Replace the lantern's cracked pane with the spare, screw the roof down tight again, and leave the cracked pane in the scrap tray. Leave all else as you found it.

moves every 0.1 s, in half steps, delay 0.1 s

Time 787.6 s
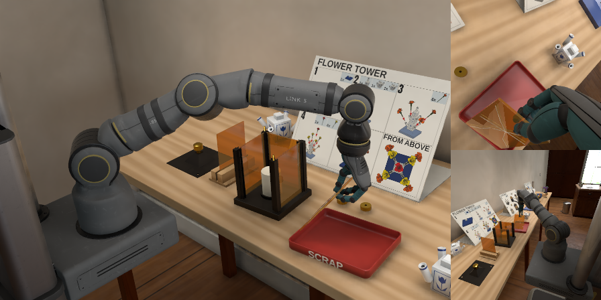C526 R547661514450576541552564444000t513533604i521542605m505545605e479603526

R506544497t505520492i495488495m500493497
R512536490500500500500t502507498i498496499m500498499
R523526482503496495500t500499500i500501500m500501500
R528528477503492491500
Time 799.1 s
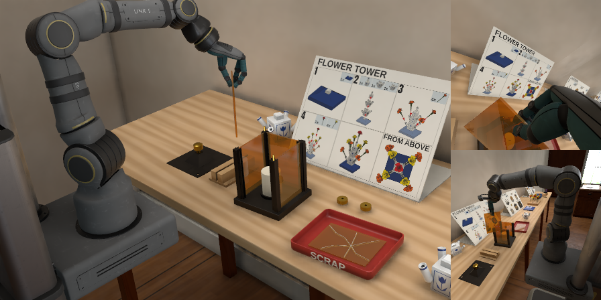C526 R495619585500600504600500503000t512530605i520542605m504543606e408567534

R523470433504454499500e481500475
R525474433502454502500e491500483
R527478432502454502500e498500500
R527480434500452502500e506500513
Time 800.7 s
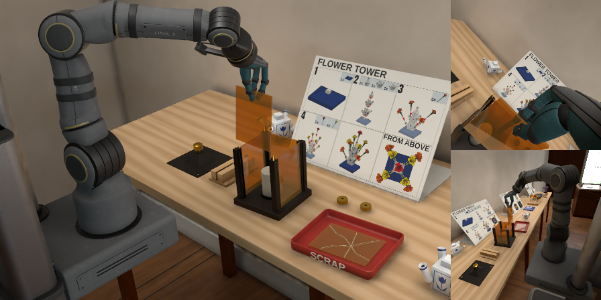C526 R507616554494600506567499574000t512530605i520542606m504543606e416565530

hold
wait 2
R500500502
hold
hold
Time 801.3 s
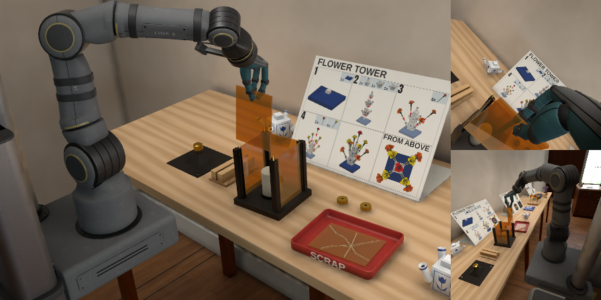C526 R507616554494600506567499574000t512530605i520542606m504543606e416565530

hold
hold
R502502500
R502506500
R500510500502502500500
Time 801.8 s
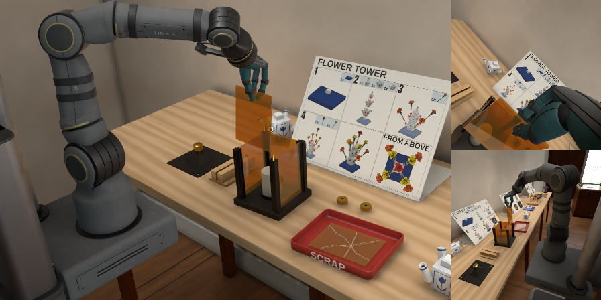C526 R507617554494600506567499574000t512530605i520542606m504543606e416565530

R500512500504502499500
R500514500504502499500
R500514500504502499500e496502511
R500514500
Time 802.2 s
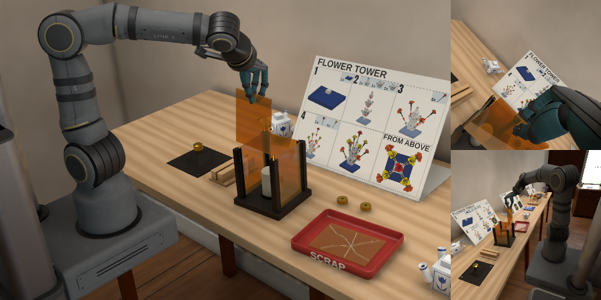C526 R506619554494600508568498574000t512530605i520542606m504543606e416565530

R500512500
R500512500
R502514500e499500508
R502512500e500502510
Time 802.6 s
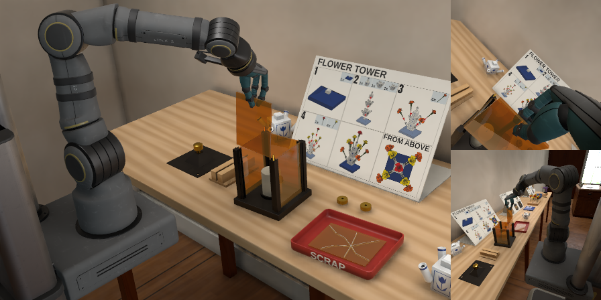C526 R506621554495599509568497573000t512530605i520542606m504543606e415566531

R502508500e502502512
R504504497e503500508
R507502495e507500503
R511500492e508500501
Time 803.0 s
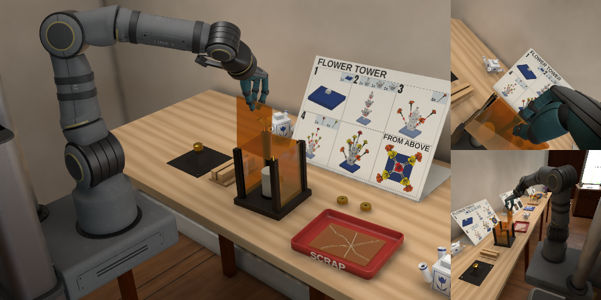C526 R506623554495599509568497573000t512530605i520542606m504543606e416566533

R507500495497500496500
R500502500495500495500
R493506505492500491500
R490508510492500491500e477508530
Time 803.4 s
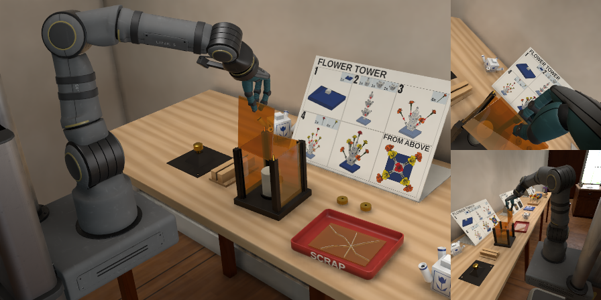C526 R507623553496600508568497573000t512531605i520542606m504543606e416566534

R490508510495500493500e477508532
R492508510495502495500t502515494i498497498
R494510509495500495500
R495512507
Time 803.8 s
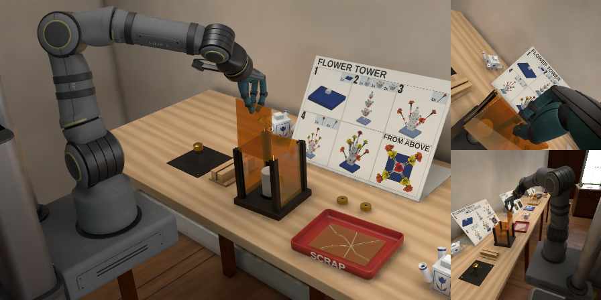C526 R506625555500600504568497573000t512531605i520542606m504543606e413567539

R495512507497500496500
R497508505
hold
hold
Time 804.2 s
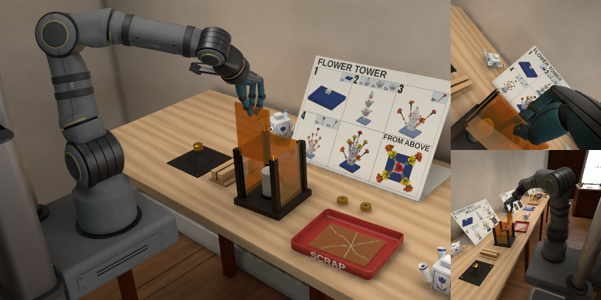C526 R505627556503600502568496573000t512531604i519542605m504543606e411568540

hold
R500506500498500498500
R498516500
R498538502
R500558502500500498500
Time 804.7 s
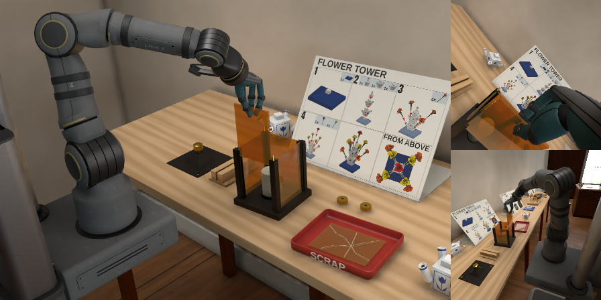C526 R504628556504600501568497573000t512531604i519542605m504543606e410568541

R502580500
R502590500
R500594498
R498592498
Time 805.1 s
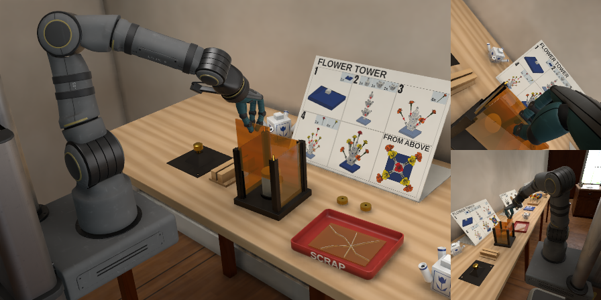C526 R504639556504600501568496573000t512531604i519542605m504543606e413567538

R498580498
R498566500
R500548500
R498534500t501511496i500498499m500495497
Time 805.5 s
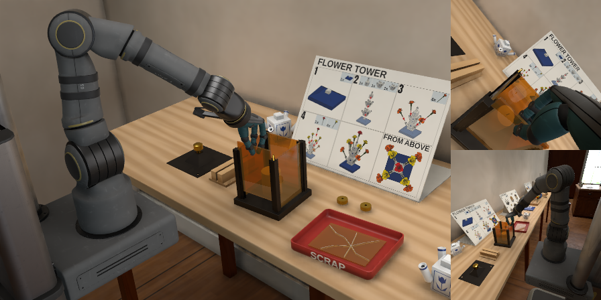C526 R504653556504600501568496573000t512531604i519542605m504543606e420565531

R498518498t500504499i500499500m500498499
Rt500499500i500501500m500501500
Rt500498500m500501500
R500500500t500498500i500502501m500501500
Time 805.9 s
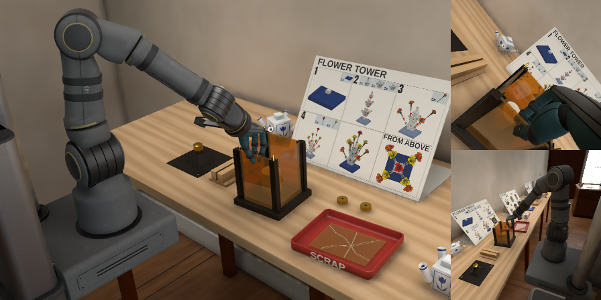C526 R504658556505600501568496573001t511530604i520543606m505544606e423565528

Rt500497500m500502500
Rt501495500i499507500m499507499
Rt501490500i500517499m500512499
Rt501491500i500519499m500512499
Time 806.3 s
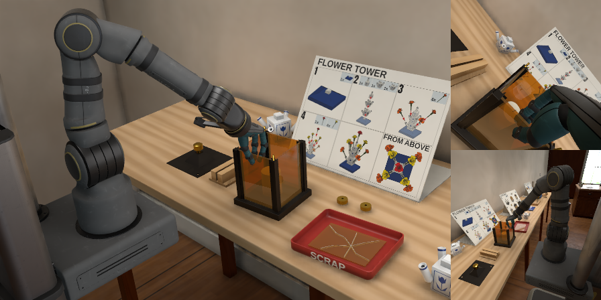C526 R504658556504600501568496573007t511527604i519545606m504547606e423565527

Rt501495500i501510499m501508500
Rt500499500
Ri501498500
hold
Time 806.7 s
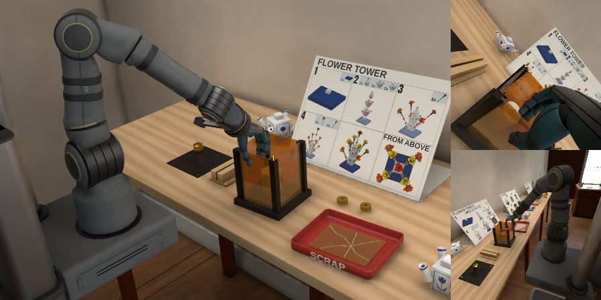C526 R504658556504600501568496573027t512519604i520560605m505559605e423565527

Ri500499500
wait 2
R502474500t500495500i500505500m500506500
R503448504t500489500i500511500m500511500e462504537
R497424515e441508557
R484420533e434514560
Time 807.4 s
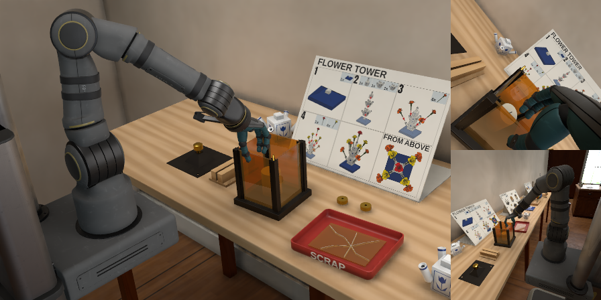C526 R504653556505600501568496573040t512513605i520566605m505566606e421565530

R464442563498500502500e426522564
R445474591498502502500e425526556
R436510609
R435532613500502502500
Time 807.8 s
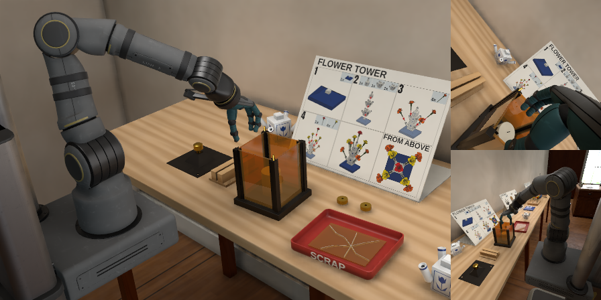C526 R498644567504600500569497573048t512509605i520570605m505570606e409568540

R439548612501502504500
R440554610
R438558610501502504500
R436556611500502502500
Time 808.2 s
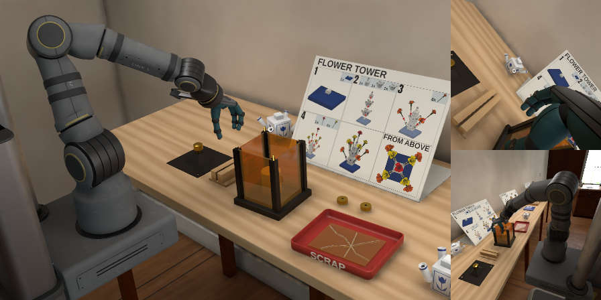C526 R487652585502600500570498572048t512509605i520570605m505570606e402571545

R436554611
R438554610502502502500
R440554610502502502500e472546558
R440556610500502502500
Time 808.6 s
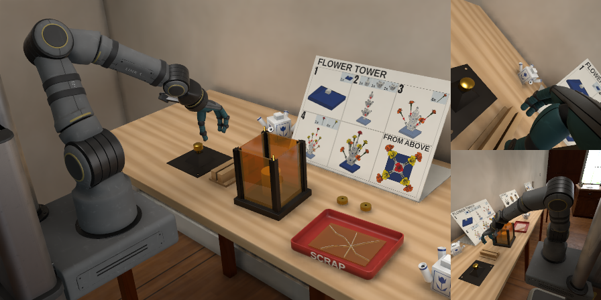C526 R476661604502600500571499571048t512509605i520570605m505570606e399575551

R442558606500502502500
R446556597501502504500
R456544583
R467532565
